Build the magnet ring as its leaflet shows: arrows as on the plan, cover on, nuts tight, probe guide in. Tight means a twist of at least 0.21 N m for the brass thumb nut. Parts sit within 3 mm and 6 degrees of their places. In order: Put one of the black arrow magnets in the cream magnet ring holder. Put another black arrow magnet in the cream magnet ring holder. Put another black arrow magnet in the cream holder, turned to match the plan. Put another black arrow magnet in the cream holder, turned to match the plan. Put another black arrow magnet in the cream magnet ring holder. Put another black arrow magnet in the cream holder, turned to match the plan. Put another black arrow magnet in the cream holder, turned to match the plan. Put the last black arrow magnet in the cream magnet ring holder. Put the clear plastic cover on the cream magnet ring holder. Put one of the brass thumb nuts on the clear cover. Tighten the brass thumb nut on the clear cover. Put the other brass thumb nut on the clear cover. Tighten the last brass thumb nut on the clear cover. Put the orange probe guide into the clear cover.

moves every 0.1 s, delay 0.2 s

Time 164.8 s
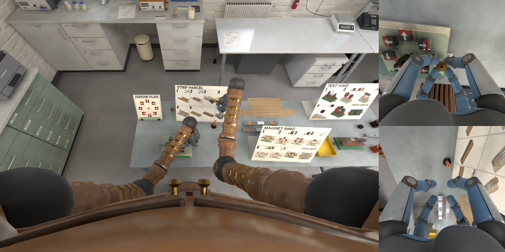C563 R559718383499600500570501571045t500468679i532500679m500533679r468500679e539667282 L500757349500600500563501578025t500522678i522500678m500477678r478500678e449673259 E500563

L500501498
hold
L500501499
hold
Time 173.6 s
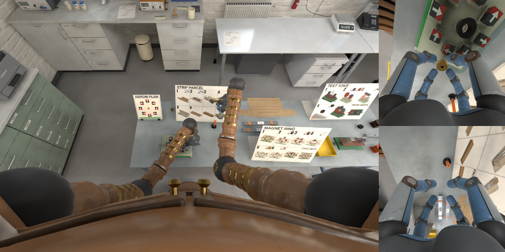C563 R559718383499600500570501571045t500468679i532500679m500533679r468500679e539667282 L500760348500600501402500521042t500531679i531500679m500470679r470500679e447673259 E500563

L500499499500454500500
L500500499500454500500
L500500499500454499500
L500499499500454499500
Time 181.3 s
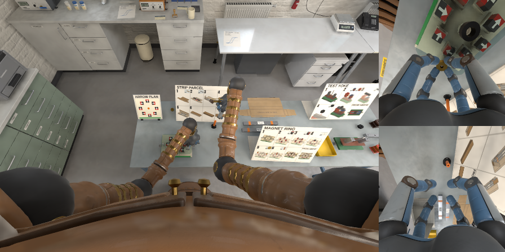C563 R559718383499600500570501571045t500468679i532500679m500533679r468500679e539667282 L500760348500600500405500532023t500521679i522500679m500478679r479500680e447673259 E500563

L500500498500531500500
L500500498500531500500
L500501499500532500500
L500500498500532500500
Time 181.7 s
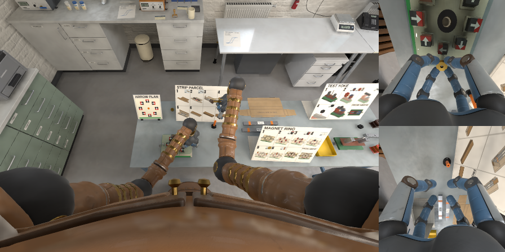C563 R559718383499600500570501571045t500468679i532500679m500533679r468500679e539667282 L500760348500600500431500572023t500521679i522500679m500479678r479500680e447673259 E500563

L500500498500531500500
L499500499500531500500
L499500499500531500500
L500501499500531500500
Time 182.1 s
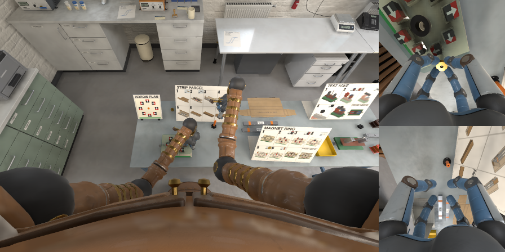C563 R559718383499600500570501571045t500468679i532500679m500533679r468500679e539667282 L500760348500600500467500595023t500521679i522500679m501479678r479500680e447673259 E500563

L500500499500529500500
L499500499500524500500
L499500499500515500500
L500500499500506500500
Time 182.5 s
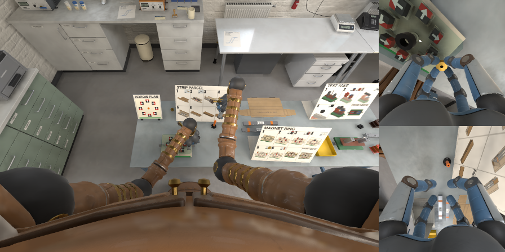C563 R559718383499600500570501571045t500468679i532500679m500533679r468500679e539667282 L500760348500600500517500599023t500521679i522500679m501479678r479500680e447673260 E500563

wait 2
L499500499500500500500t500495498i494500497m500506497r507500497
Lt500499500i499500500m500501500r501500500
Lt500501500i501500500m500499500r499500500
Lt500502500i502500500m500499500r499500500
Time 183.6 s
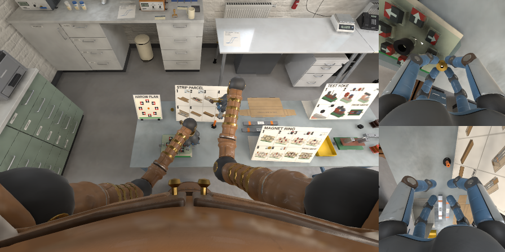C563 R559718383499600500570501571045t500468679i532500679m500533679r468500679e539666282 L500760348500600500522500598031t500525679i525500678m501475678r476500679e447673260 E500563

Li501500500
L500499499500496500500
L500498499500490500500
L499497499500479500500
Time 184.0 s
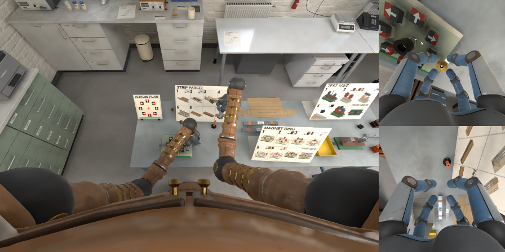C563 R559718383499600500570501571045t500468679i532500679m500533679r468500679e539667282 L500760348500600500522500598042t500531679i530500679m501469679r469500679e447673260 E500563

L499498499500465500500
L500499499500457500500
L500500499500454500500
L500500499500454500500
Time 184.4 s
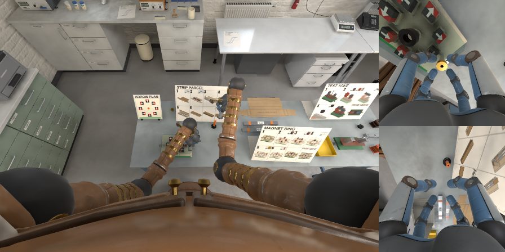C563 R559718383499600500570501571045t500468679i532500679m500533679r468500679e539667282 L500760348500600500480500598042t500531679i530500679m501469679r469500679e447673259 E500563

L500499499500454500500
L499499499500454500500
L499499499500454500500
L500499499500454500500
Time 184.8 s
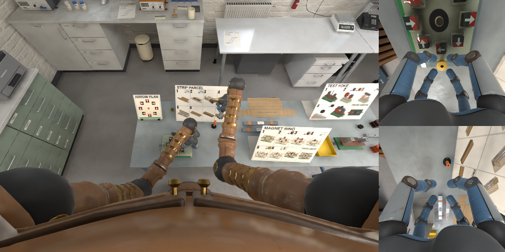C563 R559718383499600500570501571045t500468679i532500679m500533679r468500679e539667282 L500760348500600500426500567042t500531679i530500679m501469679r469500679e447673259 E500563

L500500499500455500500
L499500499500455500500
L500499499500454500500
L500499499500454500500
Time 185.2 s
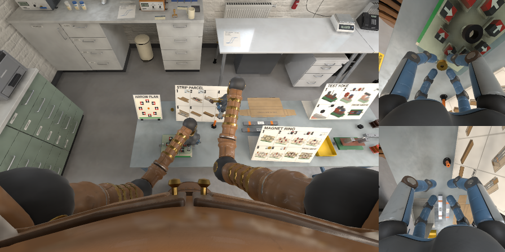C563 R559718383499600500570501571045t500468679i532500679m500533679r468500679e539667282 L500760348500600500400500494042t500531679i530500679m501469679r469500679e447673259 E500563

L500499499500454499500
L500499499500454499500
L499499499500454500500
L499500499500454500500
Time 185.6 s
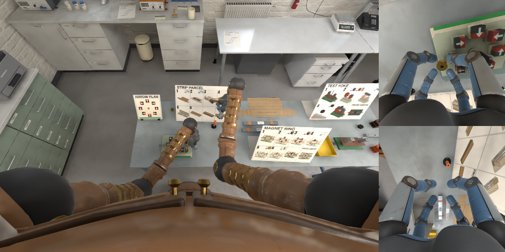C563 R559718383499600500570501571045t500468679i532500679m500533679r468500679e539667282 L500760348500600500429500429042t500531679i530500679m501469679r469500679e447673259 E500563

L500500499500455500500
L500499499500455500500
L499499499500454500500
L499499499500454500500
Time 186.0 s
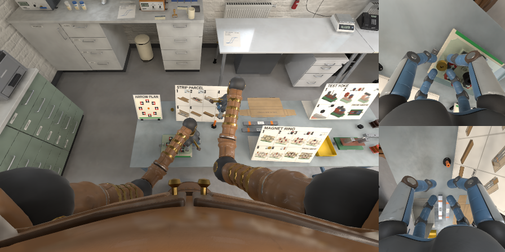C563 R559718383499600500570501571045t500468679i532500679m500533679r468500679e539667282 L501760348500600500492500400042t500531679i530500679m501469679r469500679e447673259 E500563

L500499499500454500500
L500499499500454500500
L500500499500455500500
L500500499501455500500
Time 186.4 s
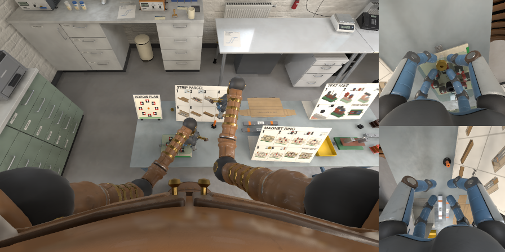C563 R559718383499600500570501571045t500468679i532500679m500533679r468500679e539667282 L501759348499600500553500415042t500531679i530500679m501469679r469500679e447673260 E500563

L499499499501454500500
L499499499500454499500
L500499499500454499500
L500500499500454500500
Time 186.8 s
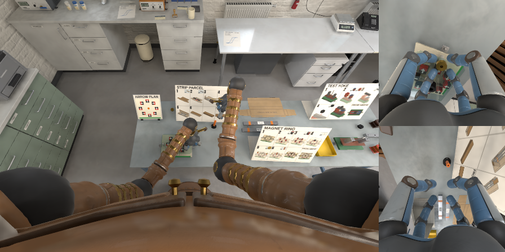C563 R559718383499600500570501571045t500468679i532500679m500533679r468500679e539667282 L500760348499600500595501470042t500531679i530500679m501469679r469500679e447673259 E500563

L500500499500454500500
L499499499500454500500
L499499499500458500500
L500499499500475500500
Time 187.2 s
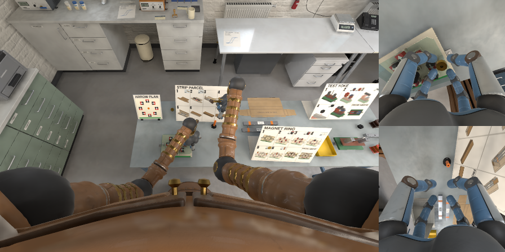C563 R559718383499600500570501571045t500468679i532500679m500533679r468500679e539667282 L500760348500600500587500549042t500531679i530500679m501469679r469500679e447673259 E500563

L500499499500492500500
hold
Lt500497500i497500500m499503500r503500500
Lt500495500i495500500m499505500r505500500
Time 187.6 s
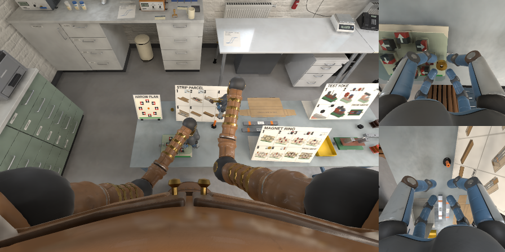C563 R559718383499600500570501571045t500468679i532500679m500533679r468500679e539667282 L500760348500600500568500574042t500531679i530500679m501469679r469500679e447673259 E500563

Lt500495500i495500500m500506500r505500500
Lt500495500i495500500m500506500r506500500
Lt500495500i495500500m500506500r506500500
Lt500495500i495500500m500506500r506500500
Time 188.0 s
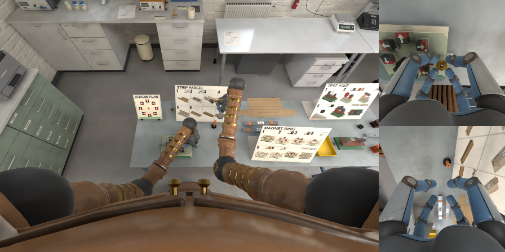C563 R559718383499600500570501571045t500468679i532500679m500533679r468500679e539667282 L500760348500600500568500573031t500525679i525500679m500475679r474500679e447673259 E500563

Lt500495500i494500500m500506500r506500500
Lt500498499i497500498m500504498r503500498
Lt500496497i493500495m500508495r508500495
Lt500492495i488500493m500513492r512500493
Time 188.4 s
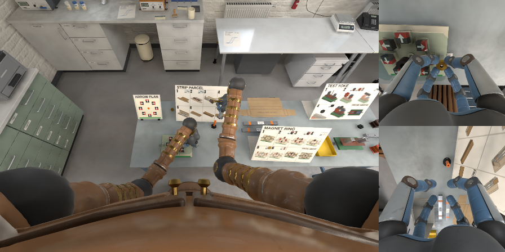C563 R559718383499600500570501571045t500468679i532500679m500533679r468500679e539667282 L500759348500600500568500573025t500522680i522500680m500478681r478500680e447673259 E500563

Lm500513493
L500499499r512500494
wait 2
L500499499501504500500
L500500499501512500500
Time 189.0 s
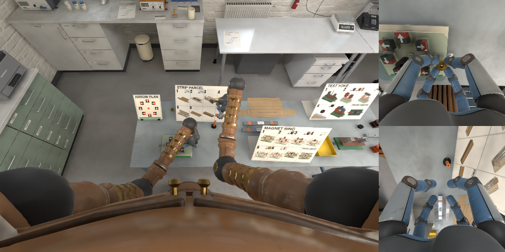C563 R559718383499600500570501571045t500468679i532500679m500533679r468500679e539667282 L500760348500600500568500573023t500521679i522500679m500479679r479500679e447673259 E500563

L500500499500520500500
L500500499500527500500
L500501499500531500500
L500501499500532500500
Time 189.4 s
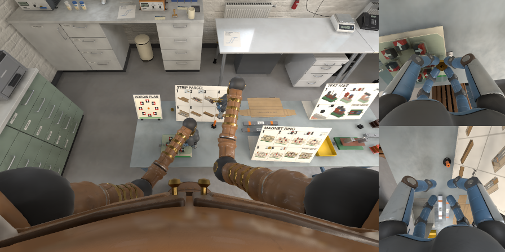C563 R559718383499600500570501571045t500468679i532500679m500533679r468500679e539667282 L500760349500600500586500550023t500521679i522499679m499479679r479501679e447673259 E500563

L500500499500531500500
L500500499500531500500
L500500499500531500500
L500500499500531500500
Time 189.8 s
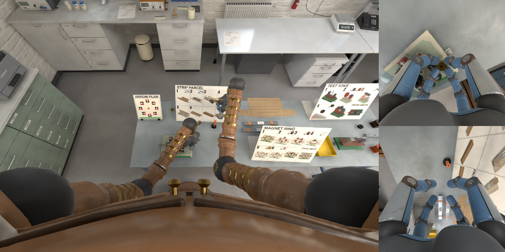C563 R559718383499600500570501571045t500468679i532500679m500533679r468500679e539667282 L500760349500600500600500510023t500521678i521499678m499479679r479501679e447673260 E500563

L500500499500532500500i489502495m502512494r512498494
L500501499500532500500
L500500499500531500500
L500500499500531500500
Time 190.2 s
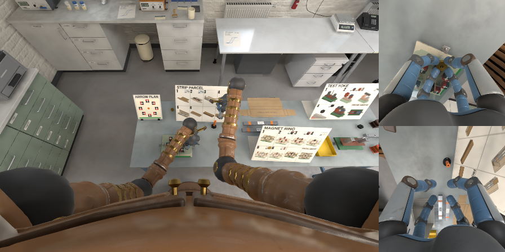C563 R559718383499600500570501571045t500468679i532500679m500533679r468500679e539666282 L501760348500600500590500456023t500521678i521500679m500479679r479500679e447673260 E500563

L500500499500531500500
L500500499500531500500
L500500499500532500500
L500500499500532500500
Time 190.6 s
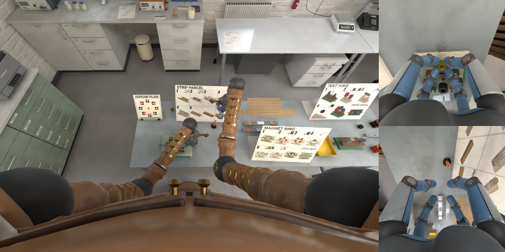C563 R559718383499600500570501571045t500468679i532500679m500533679r468500679e539666282 L501760348500600500559500419023t500521679i521500679m500479679r479500679e447673260 E500563

L500500499500531500500
L500500499500531500500
L500501499500531500500
L500500499500531500500
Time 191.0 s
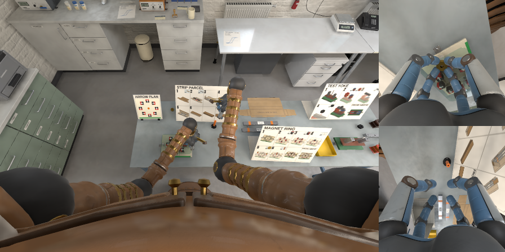C563 R559718383499600500570501571045t500468679i532500679m500533679r468500679e539666282 L501760348500600500519500402023t500521679i521500679m500479679r479500679e447673260 E500563

L500500499500532500500
L500500499500532500500
L500500499500531500500
L500500499500531500500
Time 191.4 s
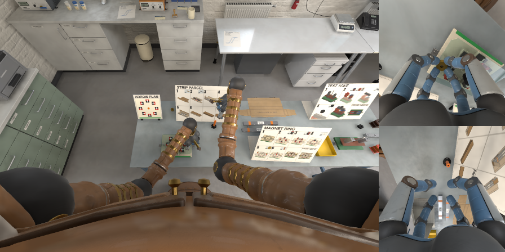C563 R559718383499600500570501571045t500468679i532500679m500533679r468500679e539666282 L500760348500600500465500406023t500521679i521500679m500479679r479500679e447673260 E500563

L500500499500531500500
L500500499500531500500
L500500499500531500500
L500500499500532500500
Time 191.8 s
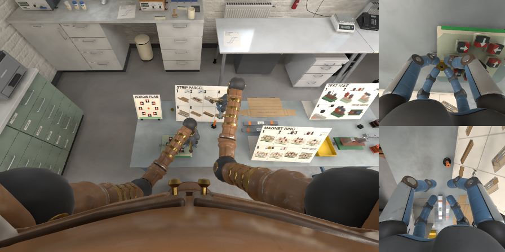C563 R559718383499600500570501571045t500468679i532500679m500533679r468500679e539666282 L500760348500600500425500434023t500521679i521500679m500479679r479500679e447673260 E500563

L500500498500532500500
L500500498500531500500
L500500499500531500500
L500500499500531500500
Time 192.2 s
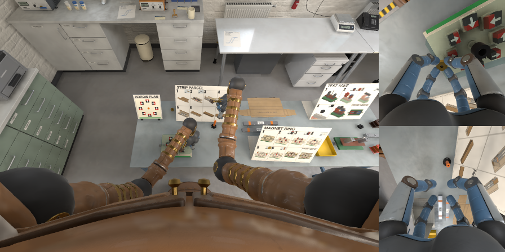C563 R559718383499600500570501571045t500468679i532500679m500533679r468500679e539666282 L500760348500600500404500471023t500521679i521500679m500479679r479500679e447673260 E500563

L500501498500531500500
L500500499500532500500
L500500499500532500500
L500500499500531500500
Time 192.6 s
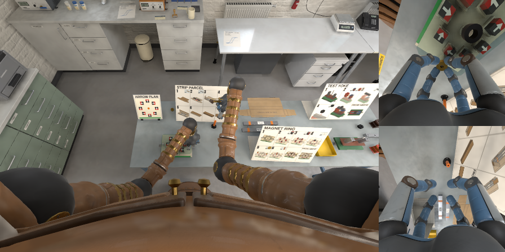C563 R559718383499600500570501571045t500468679i532500679m500533679r468500679e539667282 L500760348500600500403500526023t500521679i521500679m500479679r479500679e447673260 E500563

L500500499500531500500
L500500499500531500500
L500500498501531500500
L499500498501532500500
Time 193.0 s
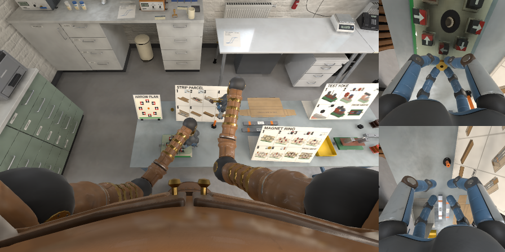C563 R559718383499600500570501571045t500468679i532500679m500533679r468500679e539667282 L500760348500600500427500568023t500521679i522500679m500479679r479500679e447673260 E500563

L499500499500532500500
L500500499500531500500
L500500499500531500500
L499500499500531500500
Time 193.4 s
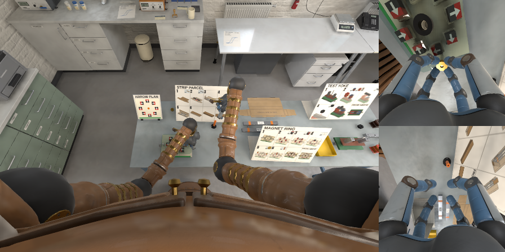C563 R559718383499600500570501571045t500468679i532500679m500533679r468500679e539666282 L500760348500600500462500593023t500521679i522500679m500479679r479500679e446673260 E500563

L499500499500531500500
L500500499500528500500
L500500499500522500500
L500500499500513500500
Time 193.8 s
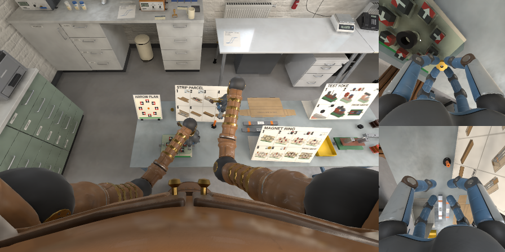C563 R559718383499600500570501571045t500468679i532500679m500533679r468500679e539666282 L500760348500600500514500599023t500521679i522500679m500479679r479500679e446673260 E500563

L500500499500505499500t500492496i489500494r511499494
hold
L500500499500500500500
Lt500493496i490500495m500511495r510500495
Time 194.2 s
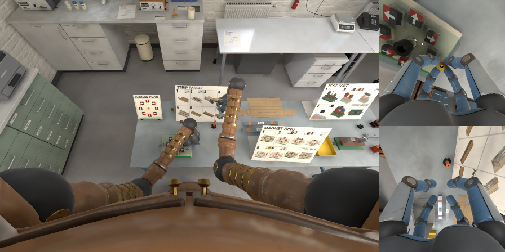C563 R559718383499600500570501571045t500468679i532500679m500533679r468500679e539666282 L500760348501600500526500597023t500521679i522500679m500479679r479500679e446673260 E500563

Lt500497498i495500498m500505498r505500498
Lt500501500i500500501m500499500r499500500
Lt500501500i501500500
Lt500502500i502500500m500498500r498500500
Lt500502500i502500499m500498500r498500500
L499500499t500504500i504500500m500496500r496500500
Lt500506500i507500500m500493500r493500500
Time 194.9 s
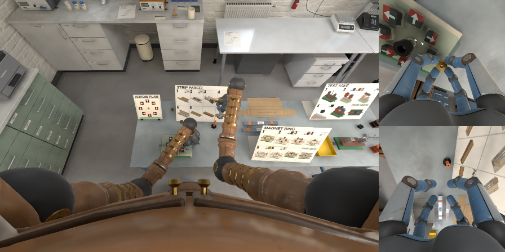C563 R559718383499600500570501571045t500468679i532500679m500533679r468500679e539667282 L500760348500600500526500597027t500524679i524500679m500477679r477500679e446673260 E500563

hold
Lt500503500
Li501500500
L500499499500495500500
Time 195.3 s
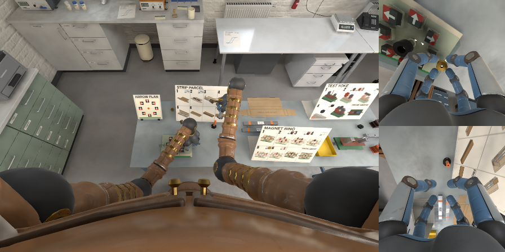C563 R559718383499600500570501571045t500468679i532500679m500533679r468500679e539667282 L500760348500600500526500597039t500529679i529500679m500471679r472500679e446673260 E500563

L500499499500488500500
L500499499500476500500
L500499499500463500500
L500499499500456500500
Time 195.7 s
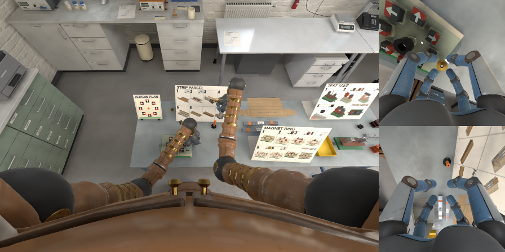C563 R559718383499600500570501571045t500468679i532500679m500533679r468500679e539667282 L500760348500600500517500599041t500530679i531500679m500470679r470500679e446673260 E500563

L499499499500454500500
L499499499500454500500
L500499499500454500500
L500499499500454500500
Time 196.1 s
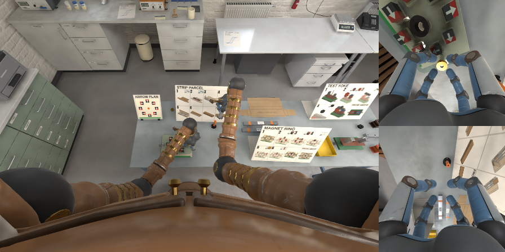C563 R559718383499600500570501571045t500468679i532500679m500533679r468500679e539667282 L500760348501600500447500585041t500530679i531500679m500470679r470500679e446673260 E500563

L500499499500454500500
L500500499500454500500
L500500499500455500500
L499499499500455500500
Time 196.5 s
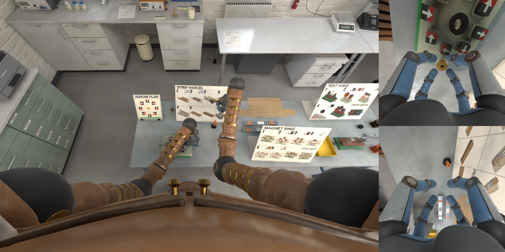C563 R559718383499600500570501571045t500468679i532500679m500533679r468500679e539667282 L500760348500600500404500529041t500530679i531500679m500470679r470500679e446673260 E500563

L499499499500454500500
L500500499500454500500
L500500499500454500500
L499499500500454500500
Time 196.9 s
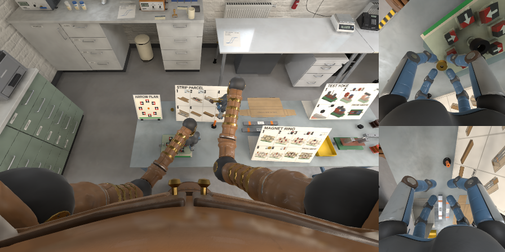C563 R559718383499600500570501571045t500468679i532500679m500533679r468500679e539666282 L500760348500600501405500468041t500530679i531500679m500470679r470500679e446673259 E500563

L499499500500454499500
L500499499500454499500
L500500498500455500500
L500500499500455500500
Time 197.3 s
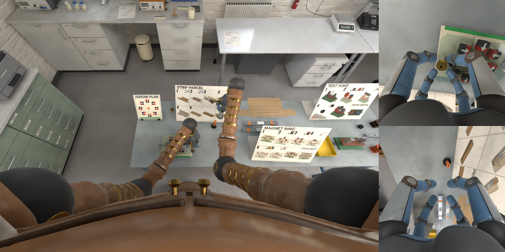C563 R559718383499600500570501571045t500468679i532500679m500533679r468500679e539667282 L500760348500600500458500409041t500530679i531500679m500470679r470500679e446673260 E500563

L500499499500454500500
L500499499500454500500
L499499499500454500500
L499499499500454499500
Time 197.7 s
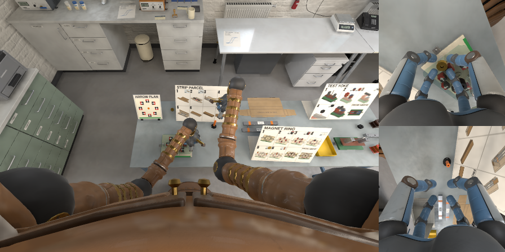C563 R559718383499600500570501571045t500468679i532500679m500533679r468500679e539667282 L501760348500600500519500402041t500530679i531500679m500470679r470500679e447673260 E500563

L500500499500454499500
L500500499500455500500
L499499499500455500500
L499499499500454500500
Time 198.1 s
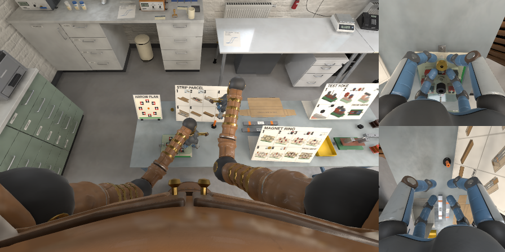C563 R559718383499600500570501571045t500468679i532500679m500533679r468500679e539667282 L501760348500600500584500446041t500530679i531500679m500470679r470500679e447673260 E500563

L500499499500454500500
L500499499500454500500
L500499499500454500500
L500500499500454500500
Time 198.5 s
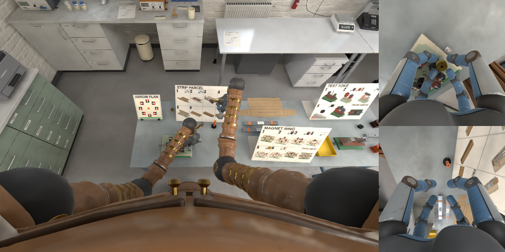C563 R559718383499600500570501571045t500468679i532500679m500533679r468500679e539667282 L500760348500600500600500505041t500530679i531500679m500470679r470500679e447673260 E500563

L499500499500460500500
L499499499501478500500
hold
hold
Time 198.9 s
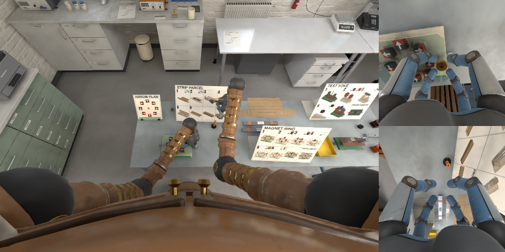C563 R559718383499600500570501571045t500468679i532500679m500533679r468500679e539667282 L500760348500600499574500567041t500530679i531500679m500470679r470500679e447673260 E500563

Lt500497500i496500500m500505500r504500500
Lt500496500i495500500m500506500r505500500
Lt500496500i495500500m500506499r505500500
Lt500496500i494500500m500506499r505500500
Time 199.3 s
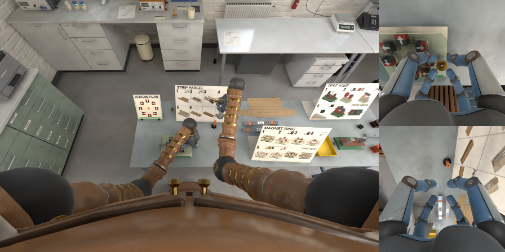C563 R559718383499600500570501571045t500468679i532500679m500533679r468500679e539667282 L500760349500600500571500571040t500530679i530500679m500470679r471500679e447673259 E500563

Lt500496500i495500500m500506500r505500500
Lt500496500i494500500m500502500r505500500
Lt500498500i499500499m500499499r501500499
L500500499t500498499i494500497m500506497r506500497
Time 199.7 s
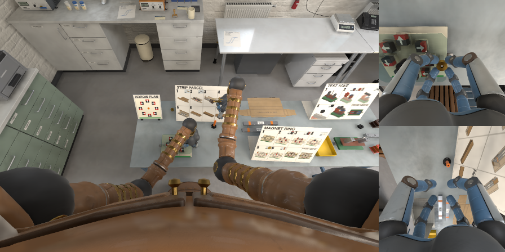C563 R559718383499600500570501571045t500468679i532500679m500533679r468500679e539666282 L500760348500600500571500571027t500524679i523500680m500477680r476500680e447673259 E500563

Lt500495497i490500495m500511495r510500495
Lt500493495i487500493m500514493r513499493
Lt500493496m500513494
hold
Li488499494m499512494
hold
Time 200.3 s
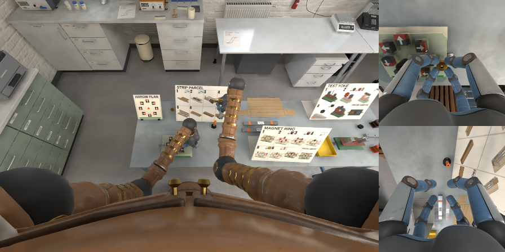C563 R559718383499600500570501571045t500468679i532500679m500533679r468500679e539667282 L500760348500600500571500571025t500523678i522500679m500478679r478500679e447673259 E500563

Lr512500494
L500499499500502500500
L500499499500510500500
L500499499500518500500
L500500499500525500500
L500500499500530500500i488502494m502512494r512497494
